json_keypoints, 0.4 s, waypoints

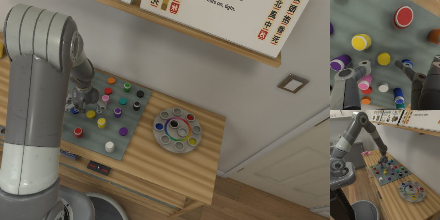R 531 151 52, 0 0 -100, -34 94 0, 54, tips 0 -40 176, 30 125 157, 0 37 178, -30 125 157. Base. Camera 85 -201 926, 57 1 -82, 29 -94 19
{"arm": {"points": [530.6, 150.7, 172.4, 543.0, 115.8, 52.4, 518.3, 185.4, 52.3], "thumb": [0.0, -39.7, 175.9], "index": [30.3, 124.8, 157.0], "middle": [0.0, 37.4, 178.2], "ring": [-30.3, 124.8, 156.9]}, "base": [0.0, 0.0, 0.000]}

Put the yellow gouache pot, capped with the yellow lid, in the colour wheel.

{"arm": {"points": [530.1, 149.9, 150.5, 542.5, 115.1, 30.6, 517.8, 184.5, 30.5], "thumb": [0.0, -39.9, 175.8], "index": [30.3, 125.2, 156.7], "middle": [0.0, 37.5, 178.2], "ring": [-30.3, 125.2, 156.7]}}
